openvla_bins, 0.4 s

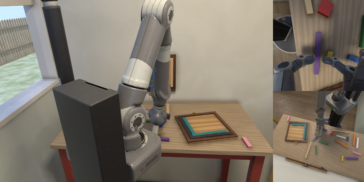R 106 242 1147, -5 86 50, 23 -48 85, 21, tips 0 -24 158, 30 124 157, 0 21 160, -30 125 157. Base. Camera 1573, -6 -91 -40

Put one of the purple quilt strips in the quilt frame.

128 145 136 128 128 128 35 128 128 128 128 128 128 128 128 128 128 128 128 128 128 128
